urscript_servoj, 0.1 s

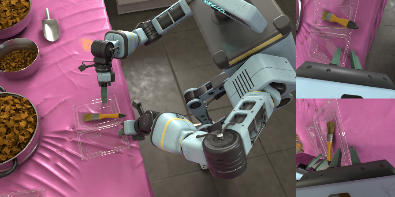R joints 79 8 -35 87 -126 88 46, 595 1 780, 16 57 -81, 3 -82 -57, 27. L joints -31 137 40 120 -129 30 7, 541 176 778, 48 -33 -82, -87 -3 -50, 27. Torso joints 306. Camera 576 702 1826, -13 -53 -84, -97 23 0
servoj([1.3757, 0.1456, -0.6162, 1.5100, -2.2071, 1.5305, 0.7942]) # right
rq_move(193) # right
servoj([-0.5446, 2.3902, 0.7068, 2.0962, -2.2579, 0.5233, 0.1210]) # left
rq_move(192) # left
set_torso([0.306])

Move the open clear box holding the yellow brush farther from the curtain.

servoj([1.3719, 0.1479, -0.6117, 1.5142, -2.2036, 1.5255, 0.7912]) # right
rq_move(255) # right
servoj([-0.5434, 2.3904, 0.7049, 2.0942, -2.2553, 0.5210, 0.1182]) # left
rq_move(254) # left
